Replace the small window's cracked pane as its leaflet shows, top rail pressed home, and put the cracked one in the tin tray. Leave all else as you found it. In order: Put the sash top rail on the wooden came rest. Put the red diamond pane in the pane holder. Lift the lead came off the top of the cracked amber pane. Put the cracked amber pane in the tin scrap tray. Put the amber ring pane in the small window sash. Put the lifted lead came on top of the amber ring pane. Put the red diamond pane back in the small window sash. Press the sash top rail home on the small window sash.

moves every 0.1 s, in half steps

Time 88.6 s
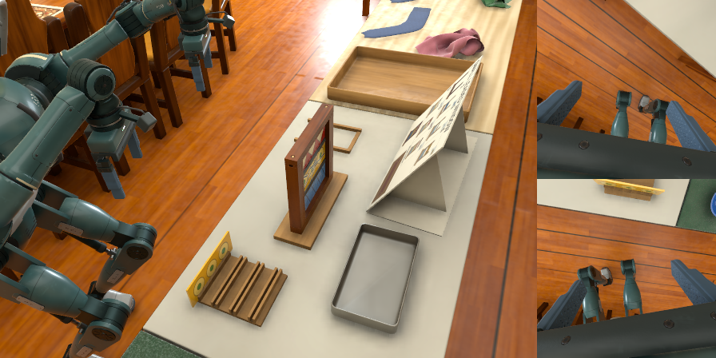C542 R417649422499600500492500400110e373627372 L445652521500600500492500400110e394627568

hold
B502501499
B506505496
B513510492
B520514487
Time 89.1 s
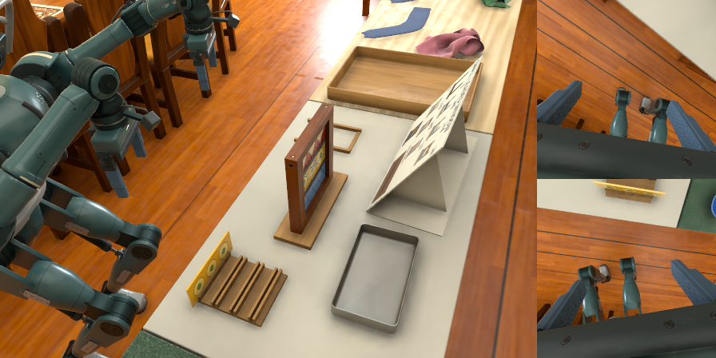C542 R419649422499600501491500400110e374627373 L448652521500600500491500400110e398627569

B526518483
B531522480
B536526477
B540529474
B544531472
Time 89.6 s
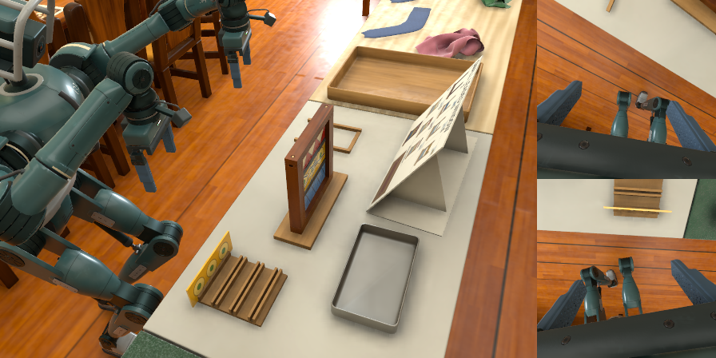C542 R435649425499600501482500402110e384627379 L473652521500600500482500402110e424627572

B546533470
B548534469
B550535468
B551535468
B550535468
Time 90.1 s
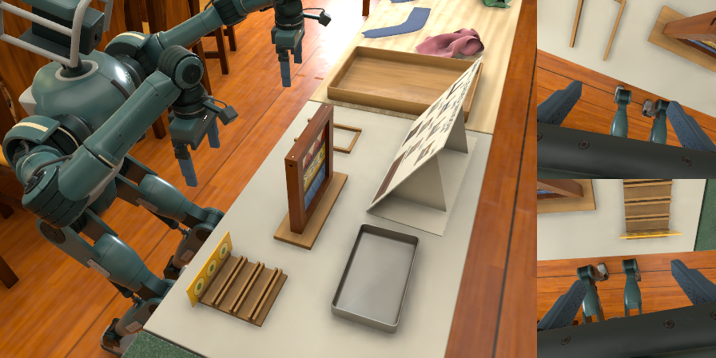C542 R457649427499600501470500405110e401627387 L506652517500600500470500405110e463627574

B548534469
B545532471
B542530473
B538527475
B534524478
